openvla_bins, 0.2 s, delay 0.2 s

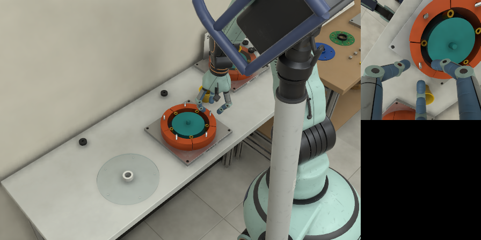R 104 -46 1434, -10 71 70, -82 -45 35, 44, tips 0 -30 146, 26 15 147, -25 15 146. Base. Camera 1932, 1 -69 -72

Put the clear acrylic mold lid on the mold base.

109 139 115 129 121 118 82 128 128 128 128 128 128 128 128 128 128 128 128
